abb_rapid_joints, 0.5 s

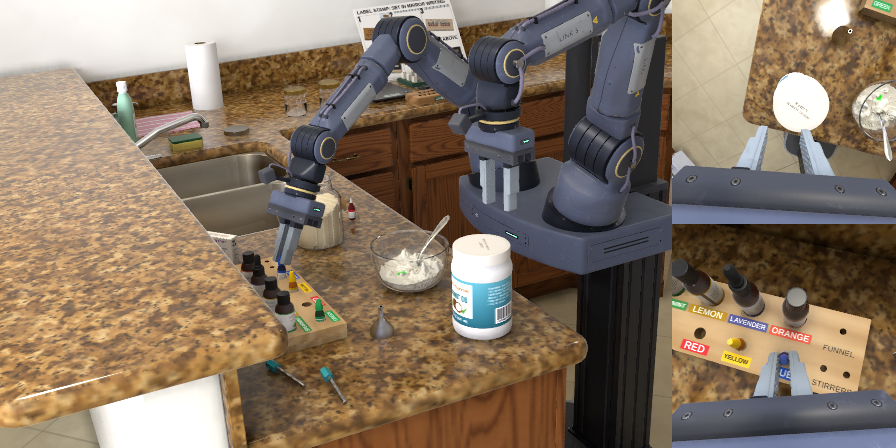R joints -28 62 -15 65 -9 34 6, 673 22 68, 43 16 -89, 33 -94 0, 12. L joints 11 9 -1 91 -21 77 2, 413 371 238, 0 1 -100, 17 -99 -1, 38. Torso joints 584. Base. Camera 1148 1483 732, -35 -86 -37, -91 40 -7
T_ROB_R: MoveAbsJ [-28.1,62.0,-15.1,64.9,-9.1,33.7,5.9], vmax, fine, tool0;
T_ROB_R: g_MoveTo 11.6;
T_ROB_L: MoveAbsJ [10.9,8.6,-1.0,90.7,-20.5,77.2,1.9], vmax, fine, tool0;
T_ROB_L: g_MoveTo 38.5;
Set_torso [583.8];
Set_base [0.0,0.0,0.0];

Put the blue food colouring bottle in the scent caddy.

T_ROB_R: MoveAbsJ [-27.5,63.9,-14.7,61.2,-8.8,37.6,5.5], vmax, fine, tool0;
T_ROB_R: g_MoveTo 0.2;
Set_base [0.0,0.3,0.0];
